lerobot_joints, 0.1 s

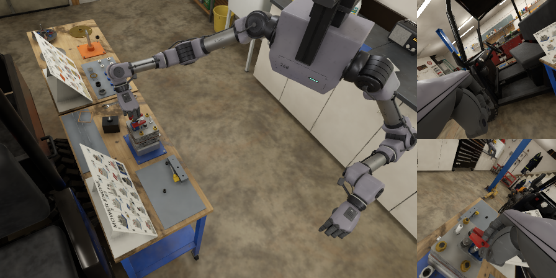R joints 24 49 55 80 -93 -96, 423 -583 220, 0 -1 -100, 33 94 -1, 7, tips 15 36 124, 22 59 124, 5 57 124, -12 43 56, -28 41 51. L joints -25 42 124 23 -36 24, 436 359 280, 32 -14 -94, -94 9 -34, 0, tips 21 -44 80, 20 -47 125, 5 -44 74, -11 -40 66, -27 -37 60. Torso joints 677. Base. Camera 1036 167 1256, -55 -30 -78, -57 81 9
{"right_j1.pos": 24.0, "right_j2.pos": 49.4, "right_j3.pos": 54.5, "right_j4.pos": 80.1, "right_j5.pos": -93.5, "right_j6.pos": -95.8, "right_grip.pos": 8, "right_thumb_x.pos": 15.4, "right_thumb_y.pos": 35.6, "right_thumb_z.pos": 123.8, "right_index_x.pos": 21.5, "right_index_y.pos": 59.2, "right_index_z.pos": 124.4, "right_middle_x.pos": 5.0, "right_middle_y.pos": 56.6, "right_middle_z.pos": 124.1, "right_ring_x.pos": -11.8, "right_ring_y.pos": 42.7, "right_ring_z.pos": 55.9, "right_little_x.pos": -27.9, "right_little_y.pos": 40.7, "right_little_z.pos": 50.7, "left_j1.pos": -24.6, "left_j2.pos": 41.7, "left_j3.pos": 123.7, "left_j4.pos": 22.9, "left_j5.pos": -35.9, "left_j6.pos": 24.2, "left_grip.pos": 0, "left_thumb_x.pos": 21.1, "left_thumb_y.pos": -44.3, "left_thumb_z.pos": 80.3, "left_index_x.pos": 20.4, "left_index_y.pos": -47.4, "left_index_z.pos": 124.6, "left_middle_x.pos": 5.0, "left_middle_y.pos": -43.5, "left_middle_z.pos": 74.1, "left_ring_x.pos": -11.3, "left_ring_y.pos": -40.2, "left_ring_z.pos": 66.1, "left_little_x.pos": -26.9, "left_little_y.pos": -37.2, "left_little_z.pos": 59.9, "t1.pos": 676.7, "forward.pos": 0.0, "left.pos": 0.0, "turn_left.pos": 0.0}

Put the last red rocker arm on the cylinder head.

{"right_j1.pos": 24.1, "right_j2.pos": 49.4, "right_j3.pos": 54.6, "right_j4.pos": 80.1, "right_j5.pos": -93.5, "right_j6.pos": -95.8, "right_grip.pos": 0, "right_thumb_x.pos": 15.7, "right_thumb_y.pos": 41.0, "right_thumb_z.pos": 122.2, "right_index_x.pos": 21.7, "right_index_y.pos": 57.0, "right_index_z.pos": 123.5, "right_middle_x.pos": 5.0, "right_middle_y.pos": 54.2, "right_middle_z.pos": 123.3, "right_ring_x.pos": -11.7, "right_ring_y.pos": 42.8, "right_ring_z.pos": 55.9, "right_little_x.pos": -27.7, "right_little_y.pos": 40.8, "right_little_z.pos": 50.7, "left_j1.pos": -24.6, "left_j2.pos": 41.7, "left_j3.pos": 123.7, "left_j4.pos": 23.0, "left_j5.pos": -36.0, "left_j6.pos": 24.1, "left_grip.pos": 0, "left_thumb_x.pos": 21.1, "left_thumb_y.pos": -44.8, "left_thumb_z.pos": 80.7, "left_index_x.pos": 20.5, "left_index_y.pos": -47.3, "left_index_z.pos": 125.0, "left_middle_x.pos": 5.0, "left_middle_y.pos": -43.5, "left_middle_z.pos": 74.0, "left_ring_x.pos": -11.3, "left_ring_y.pos": -40.2, "left_ring_z.pos": 66.0, "left_little_x.pos": -27.0, "left_little_y.pos": -37.2, "left_little_z.pos": 59.8, "t1.pos": 676.7, "forward.pos": 0.2, "left.pos": -0.1, "turn_left.pos": 0.0}
